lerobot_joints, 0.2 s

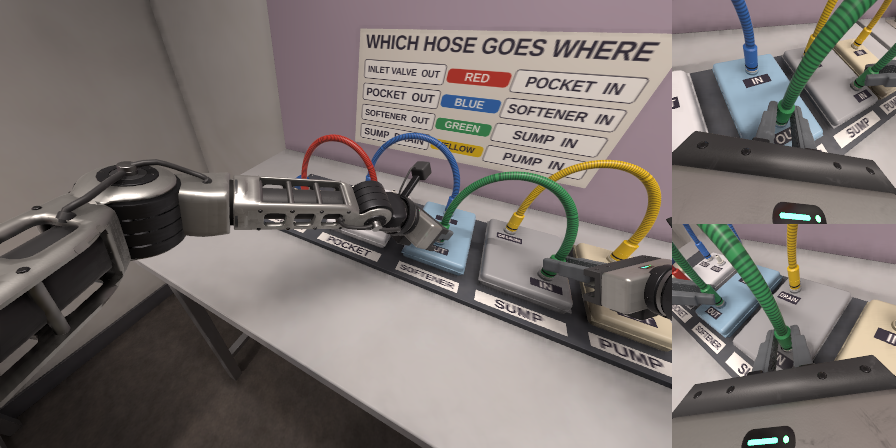R joints 106 108 -122 126 -118 23 17, 421 -385 933, 82 21 -53, 25 -97 0, 20. L joints 85 2 -102 75 -109 20 21, 517 -214 927, 34 -78 -53, -91 -41 1, 20. Torso joints 378. Base. Head 0 39. Camera 127 -1 1262, 78 0 -63, 0 -100 0
{"right_j1.pos": 106.2, "right_j2.pos": 108.4, "right_j3.pos": -121.8, "right_j4.pos": 126.4, "right_j5.pos": -118.0, "right_j6.pos": 22.7, "right_j7.pos": 16.5, "right_grip.pos": 18, "left_j1.pos": 85.2, "left_j2.pos": 1.8, "left_j3.pos": -101.8, "left_j4.pos": 74.6, "left_j5.pos": -109.3, "left_j6.pos": 20.1, "left_j7.pos": 21.0, "left_grip.pos": 18, "t1.pos": 377.9, "forward.pos": 0.0, "left.pos": 0.0, "turn_left.pos": 0.0, "pan.pos": -0.1, "tilt.pos": 39.1}

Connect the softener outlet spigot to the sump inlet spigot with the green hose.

{"right_j1.pos": 106.0, "right_j2.pos": 109.1, "right_j3.pos": -121.1, "right_j4.pos": 127.1, "right_j5.pos": -117.6, "right_j6.pos": 23.3, "right_j7.pos": 15.9, "right_grip.pos": 0, "left_j1.pos": 85.3, "left_j2.pos": 2.2, "left_j3.pos": -101.5, "left_j4.pos": 75.1, "left_j5.pos": -110.6, "left_j6.pos": 20.4, "left_j7.pos": 22.1, "left_grip.pos": 0, "t1.pos": 379.2, "forward.pos": -0.1, "left.pos": 0.0, "turn_left.pos": 0.0, "pan.pos": -0.1, "tilt.pos": 39.1}
